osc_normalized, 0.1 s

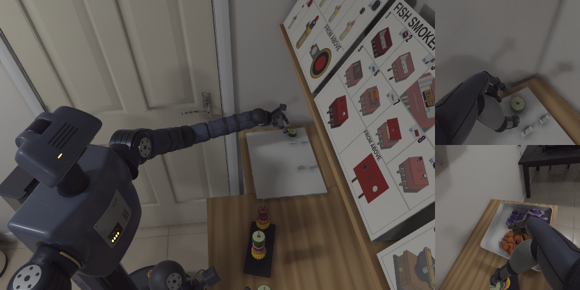R 541 -147 1177, 57 51 -64, 44 -85 -28, 96, tips 15 -12 123, 21 106 124, 4 106 125, -13 107 122, -28 104 102. L 499 762 912, 58 10 -81, 17 -99 0, 34, tips 15 -13 124, 15 -81 125, 6 -43 74, -10 -40 66, -22 -39 60. Base. Camera 594 -372 1967, -25 65 -72, 96 28 -8

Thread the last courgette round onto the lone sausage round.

[0.000, 0.000, 0.000, 0.000, 0.000, 0.000, -1.00, 0.000, 0.000, 0.000, 0.000, 0.000, 0.000, 0.000, 0.000, 0.000, 0.000, 0.000, 0.000, 0.000, 0.000, 0.000, 0.000, 0.000, 0.000, 0.000, 0.000, 0.000, 0.29, 0.000, 0.000, 0.000, 0.000, 0.000, 0.000, 0.000, 0.000, 0.000, 0.000, 0.000, 0.000, 0.000, 0.000, 0.000, 0.000, 0.000, 0.000]
